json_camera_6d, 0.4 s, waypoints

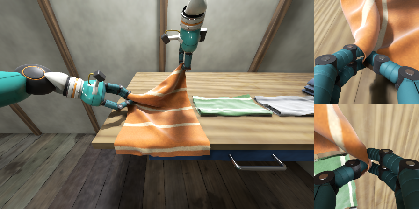R 109 -151 417, 11 45 89, 0 -89 45, 0, tips 0 -4 143, 12 6 145, -12 6 146. L -104 -17 391, 78 18 60, 18 85 -50, 0, tips 0 7 145, 12 -3 145, -12 -3 146. Base. Head 0 32. Camera 1067, 0 -85 -53
{"right": {"position": [0.109, -0.151, 0.417], "rotation": [-0.994, 0.050, 0.093, -0.002, -0.891, 0.455], "gripper": 0.000, "thumb": [0.000, -0.004, 0.143], "index": [0.012, 0.006, 0.145], "middle": [-0.012, 0.006, 0.146]}, "left": {"position": [-0.104, -0.017, 0.391], "rotation": [0.593, -0.500, -0.630, 0.185, 0.847, -0.498], "gripper": 0.000, "thumb": [0.000, 0.007, 0.145], "index": [0.012, -0.003, 0.145], "middle": [-0.012, -0.003, 0.146]}, "base": [0.000, 0.000, 0.000], "head": [-0.001, 0.558]}

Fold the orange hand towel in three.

{"right": {"position": [0.108, -0.139, 0.460], "rotation": [-0.996, 0.033, 0.082, 0.000, -0.927, 0.375], "gripper": 0.000, "thumb": [0.000, 0.003, 0.139], "index": [0.012, 0.000, 0.142], "middle": [-0.012, -0.002, 0.142]}, "left": {"position": [-0.104, -0.014, 0.396], "rotation": [0.594, -0.501, -0.630, 0.185, 0.847, -0.499], "gripper": 0.000, "thumb": [0.000, -0.004, 0.139], "index": [0.012, 0.002, 0.142], "middle": [-0.012, 0.006, 0.142]}, "base": [0.000, 0.000, 0.000], "head": [-0.001, 0.556]}
